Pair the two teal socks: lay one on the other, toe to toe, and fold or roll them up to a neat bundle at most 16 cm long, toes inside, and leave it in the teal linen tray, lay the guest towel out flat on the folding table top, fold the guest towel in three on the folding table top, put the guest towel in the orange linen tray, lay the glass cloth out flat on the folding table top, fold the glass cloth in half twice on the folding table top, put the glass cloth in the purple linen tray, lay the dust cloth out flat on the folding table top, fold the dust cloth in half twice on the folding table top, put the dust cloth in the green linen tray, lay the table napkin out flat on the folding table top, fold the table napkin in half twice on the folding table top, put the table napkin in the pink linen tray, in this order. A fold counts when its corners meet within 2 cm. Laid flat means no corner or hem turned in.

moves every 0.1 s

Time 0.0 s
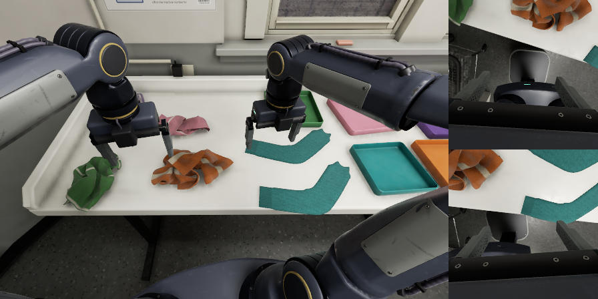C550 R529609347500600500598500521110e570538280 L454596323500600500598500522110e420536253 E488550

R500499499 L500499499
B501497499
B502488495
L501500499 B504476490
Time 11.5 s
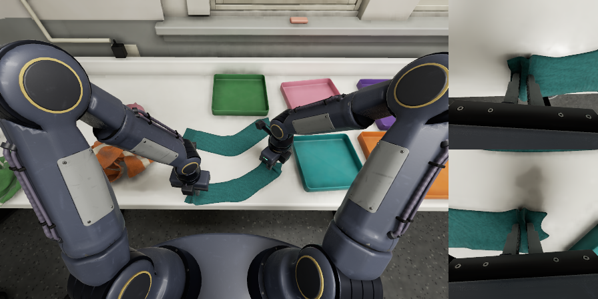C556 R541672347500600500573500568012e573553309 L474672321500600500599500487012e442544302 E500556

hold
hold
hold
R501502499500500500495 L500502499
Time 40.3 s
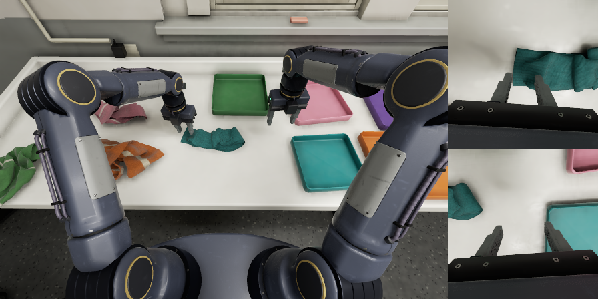C556 R547641373500600500600500510070e568549305 L461665381508600498597492477038e429565321 E500556

L501500499
hold
hold
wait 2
L499499500
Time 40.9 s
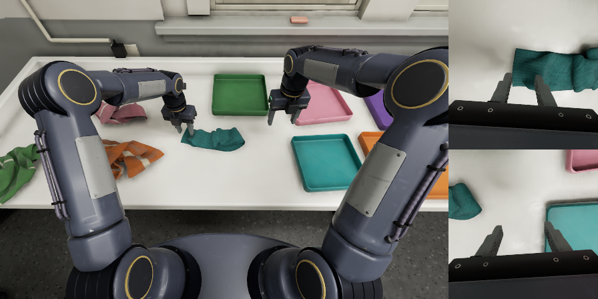C556 R548641373500600500600500509070e569549305 L461665381508600498597491477038e429565321 E500556

hold
hold
hold
L499503499
L499507499
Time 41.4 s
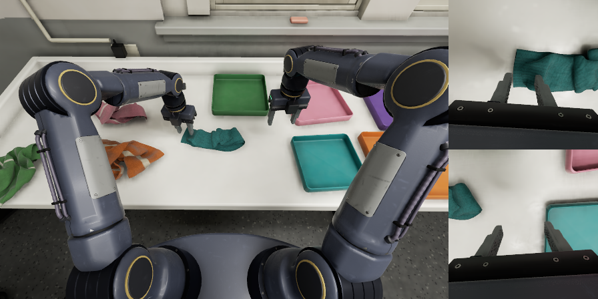C556 R548641373500600500600500509070e569549305 L461666381508600498597491477038e429565321 E500556

L498509499
L498509499
L497509499
L498509499
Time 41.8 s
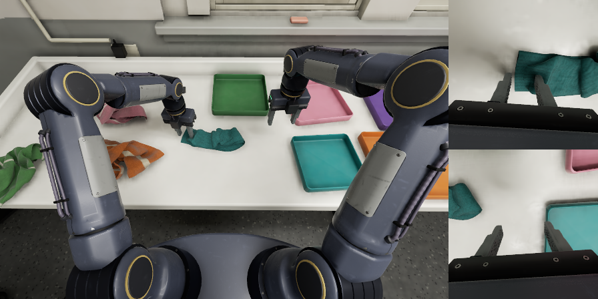C556 R548641373500600500600500509070e569549305 L460670381508600498597491477038e429567322 E500556

hold
hold
L500499499
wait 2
L500501499
L500502499
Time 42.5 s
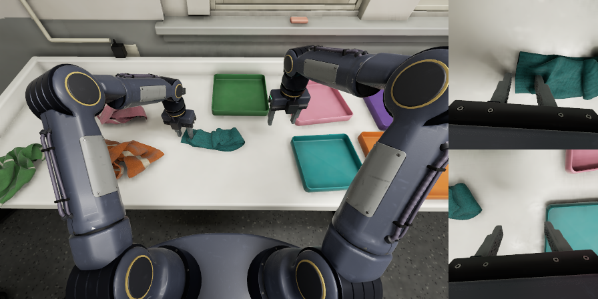C556 R548641373500600500600500509070e569549305 L460671381508600498597491477038e429568323 E500556

L500503499
L500503499
L500503499
L500503499500500500494
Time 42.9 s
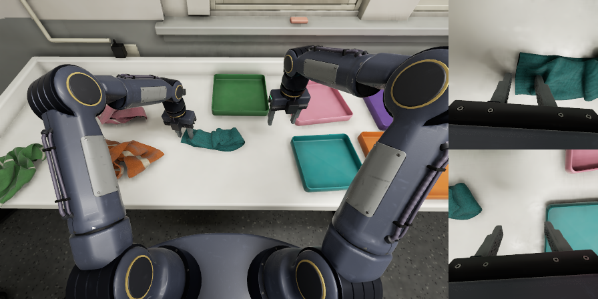C556 R548641373500600500600500509070e569549305 L460672381508600499597492477038e429568323 E500556

L501503499
L502503499500500500489
L503502498
L504502497500500500494
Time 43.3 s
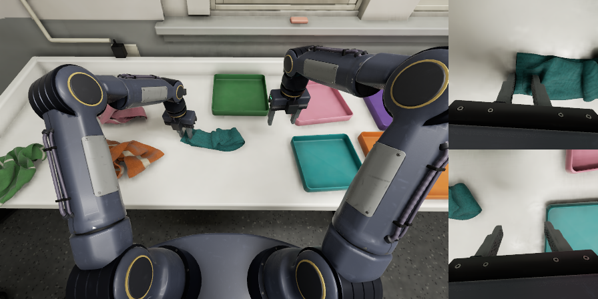C556 R548641373500600500600500509070e569549305 L461672381508600499597492477022e430568323 E500556

hold
L502502498500500500495
L503502498
L503502498500500500494
